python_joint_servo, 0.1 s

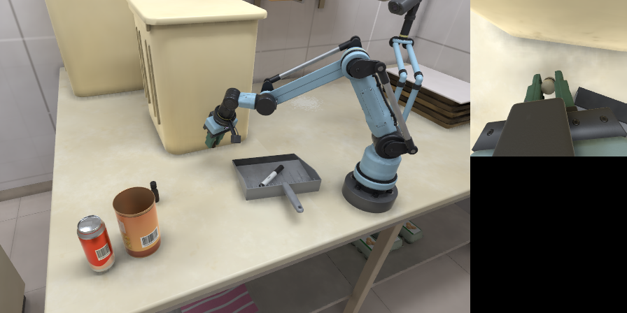R joints -10 35 123 -16 70 40, 527 39 87, 38 -19 -91, -45 -89 0, 22. Camera 148 846 664, 28 -76 -58, -93 -37 4
arm.servo_j([-0.176, 0.605, 2.143, -0.272, 1.221, 0.692])
arm.gripper.move(0.022)

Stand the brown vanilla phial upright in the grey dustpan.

arm.servo_j([-0.188, 0.448, 2.219, -0.267, 1.217, 0.677])
arm.gripper.move(0.019)
